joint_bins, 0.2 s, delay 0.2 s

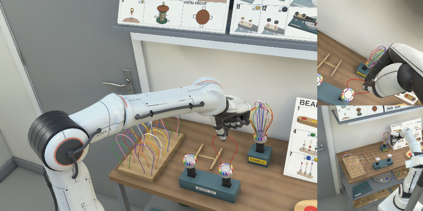R joints 44 -6 115 13 42 -45, 493 -314 273, 5 1 -100, 91 -41 4, 0, tips 21 58 177, 23 77 179, 9 62 101, -14 58 89, -30 56 80. Torso joints 556. Base. Camera -477 -362 1098, 79 21 -57, 15 -98 -14

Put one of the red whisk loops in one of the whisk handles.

128 129 129 130 126 127 0 128 128 128 128 128 128 128 128 128 128 128 128 128 128 128 128 128 128 128
